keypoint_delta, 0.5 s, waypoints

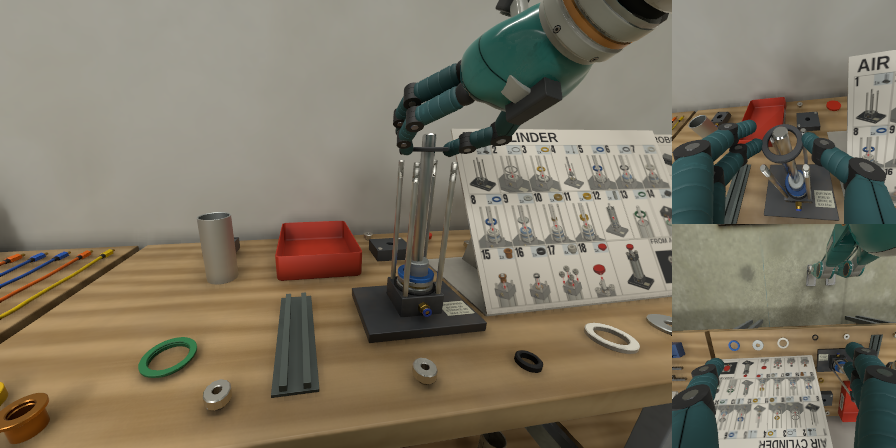R 358 -122 162, 0 100 2, -99 0 -15, 126, tips 0 -75 146, 12 74 147, -12 74 147. L 117 -3 321, -25 47 84, 96 22 17, 44, tips 0 27 145, 12 -37 147, -12 -30 149. Base. Head -9 17. Camera 240, 0 30 96, 100 0 0

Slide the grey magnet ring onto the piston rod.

L503604500486498497514504502t500493498i500500500m500509499 B500500500 E500500
